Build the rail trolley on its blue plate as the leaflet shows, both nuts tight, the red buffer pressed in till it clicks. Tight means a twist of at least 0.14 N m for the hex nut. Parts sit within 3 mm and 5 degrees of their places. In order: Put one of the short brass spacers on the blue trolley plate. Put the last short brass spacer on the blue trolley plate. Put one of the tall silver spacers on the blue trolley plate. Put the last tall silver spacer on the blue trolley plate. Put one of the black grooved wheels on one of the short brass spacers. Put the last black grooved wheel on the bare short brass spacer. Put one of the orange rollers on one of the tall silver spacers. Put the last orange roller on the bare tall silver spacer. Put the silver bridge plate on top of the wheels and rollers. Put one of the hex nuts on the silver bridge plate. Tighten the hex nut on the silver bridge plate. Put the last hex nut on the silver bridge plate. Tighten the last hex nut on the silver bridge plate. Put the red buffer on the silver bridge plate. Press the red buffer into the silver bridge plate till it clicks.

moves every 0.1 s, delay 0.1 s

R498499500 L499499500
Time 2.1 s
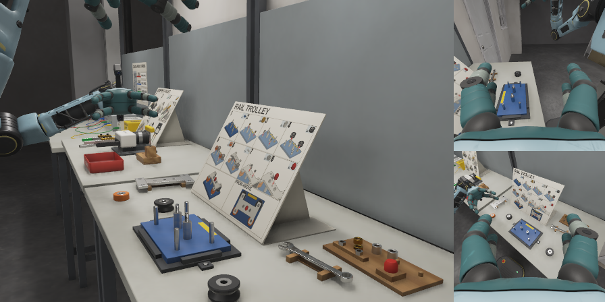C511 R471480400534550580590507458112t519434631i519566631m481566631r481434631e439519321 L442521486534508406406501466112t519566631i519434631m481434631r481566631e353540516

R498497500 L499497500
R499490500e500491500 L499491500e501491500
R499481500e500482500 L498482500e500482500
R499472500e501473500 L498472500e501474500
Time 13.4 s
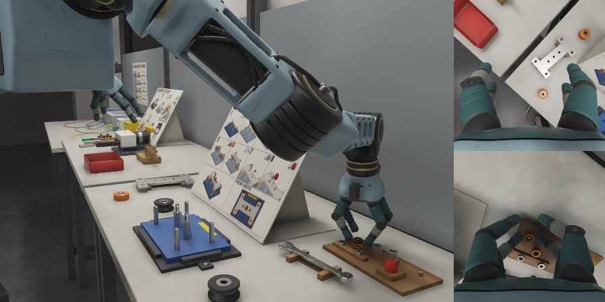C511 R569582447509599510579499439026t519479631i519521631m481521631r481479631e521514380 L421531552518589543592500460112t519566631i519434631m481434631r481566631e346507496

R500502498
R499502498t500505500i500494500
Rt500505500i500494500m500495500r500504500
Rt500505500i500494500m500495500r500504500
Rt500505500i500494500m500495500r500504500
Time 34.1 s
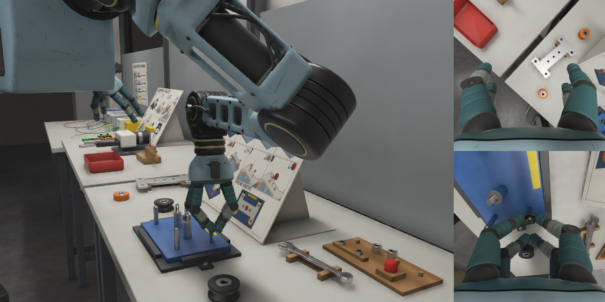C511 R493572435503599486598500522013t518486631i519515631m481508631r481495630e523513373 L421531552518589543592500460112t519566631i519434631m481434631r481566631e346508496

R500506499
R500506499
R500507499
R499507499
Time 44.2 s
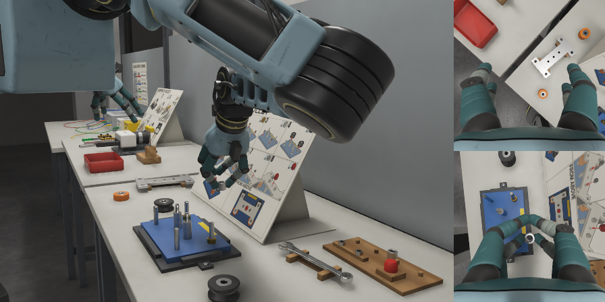C511 R494554455483587547593499536000t519494630i519506630m481514631r481486631e525504354 L421531552518589543592500460112t519566631i519434631m481434631r481566631e346507496

R435501522500490501500
R435505521500490500500
R437509520500489500500
R447515517501490500500
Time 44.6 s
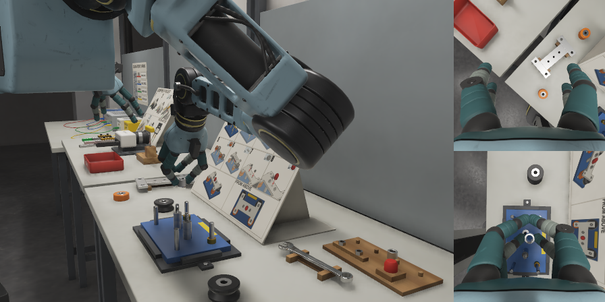C511 R472554463477587545589499546000t519494630i519506630m481514631r481486631e521515369 L421531552518589543592500460112t519566631i519434631m481434631r481566631e346507496

R460521512501492501500
R477523506
R489522501
R497514499500499500500
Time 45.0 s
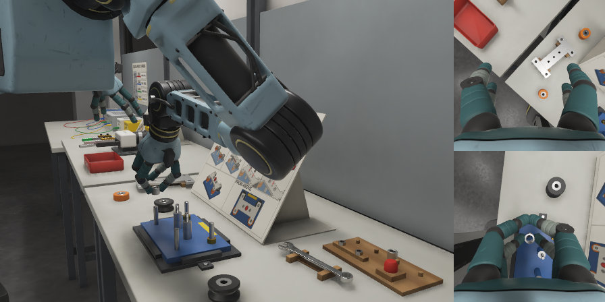C511 R459561467473586543584499554000t519494630i519506630m481514631r481486631e515521379 L421531552518589543592500460112t519566631i519434631m481434631r481566631e346507496

hold
R500502499
hold
hold
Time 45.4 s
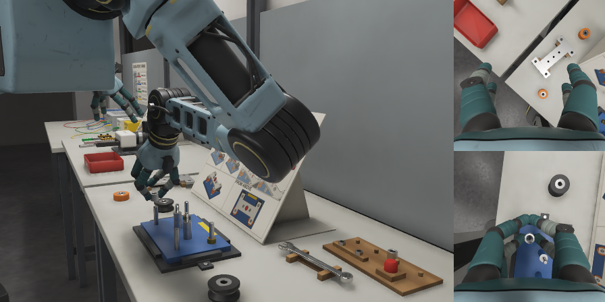C511 R459564467473586543584499554000t519494630i519506630m481514631r481486631e514521379 L421531552518589543592500460112t519566631i519434631m481434631r481566631e346507496

hold
hold
hold
R501500498
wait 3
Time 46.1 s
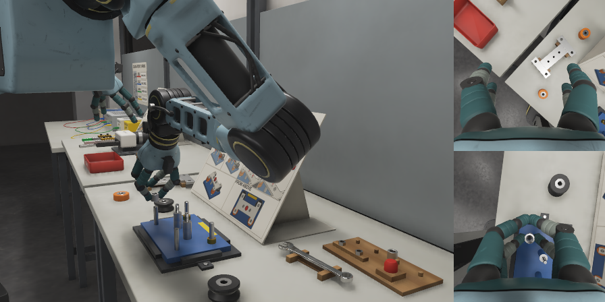C511 R459564467473586543584499554000t519494630i519506630m481514631r481486631e514521379 L421531552518589543592500460112t519566631i519434631m481434631r481566631e346508496

hold
R501501498
R501503498
R501505497
R501506497
R500507498
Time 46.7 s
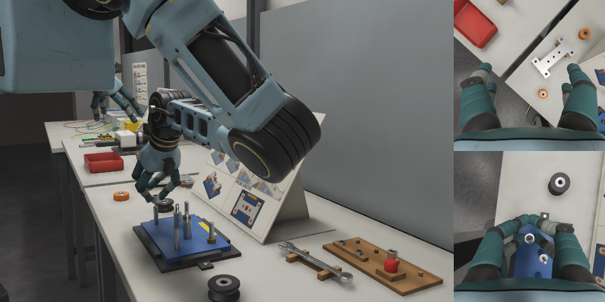C511 R459565467473586543584499554000t519494630i519506630m481514631r481486631e514521379 L421531552518589543592500460112t519566631i519434631m481434631r481566631e346508496

R500507498
R500507498
R500506499
R500506499
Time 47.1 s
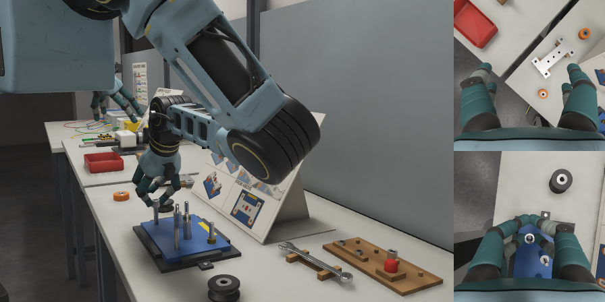C511 R459567467473586543584499554000t519494630i519506630m481514631r481486631e514522378 L421531552518589543592500460112t519566631i519434631m481434631r481566631e346508496

R500506499
R500507498
R501507498
R501507498
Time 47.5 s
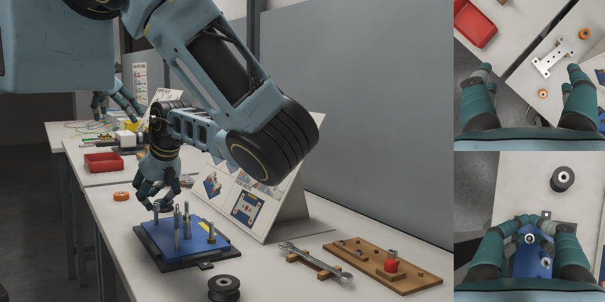C511 R459570467473586543584499554000t519494630i519506630m481514631r481486631e513522378 L421531552518589543592500460112t519566631i519434631m481434631r481566631e346508496

R500507498
R500507498
R500507499
R500507499
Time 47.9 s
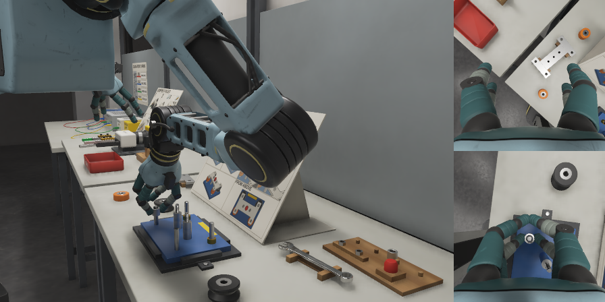C511 R460572467473586543584499554000t519494630i519506630m481514631r481486631e513522377 L421531552518589543592500460112t519566631i519434631m481434631r481566631e346508496

R499507499
R499507498
R499506498
R500507498
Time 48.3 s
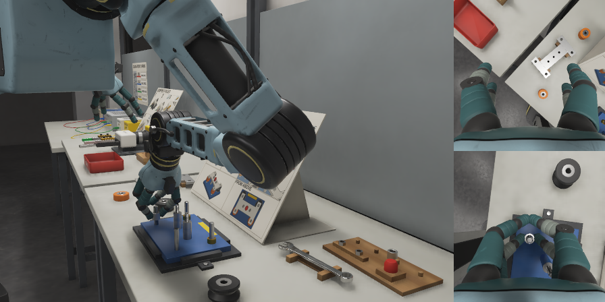C511 R459575467473586543584499554000t519494630i519506630m481514631r481486631e512523377 L421531552518589543592500460112t519566631i519434631m481434631r481566631e346507496

R500507499
R500506499
R500505498
hold
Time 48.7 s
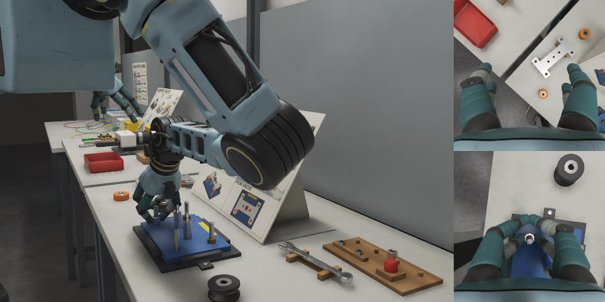C511 R459577467473586543584499554000t519494630i519506630m481514631r481486631e512523377 L421531552518589543592500460112t519566631i519434631m481434631r481566631e346508496

hold
hold
Rm500484494
Rt500502499i500495497m500489496r500510496
Rt500493501i500506500m500499499r500501499
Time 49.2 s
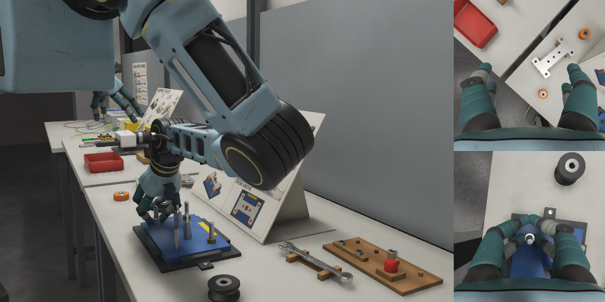C511 R459577467473586543584499554000t519494630i519506630m481514631r481487631e512523377 L421531552518589543592500460112t519566631i519434631m481434631r481566631e346508496

Rt500486501i500513501m500505500r500494500
Ri500513502m500506500r500493500
R500500499i500510501m500506500r500493500
hold
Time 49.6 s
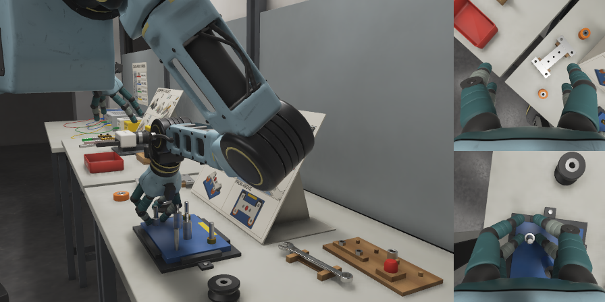C511 R459578467473586543584499554016t519483631i519515631m481517631r481483631e512523377 L421531552518589543592500460112t519566631i519434631m481434631r481566631e346508496

Rr500496500
R500499499m500502500
R500494499
R500487498r500500501
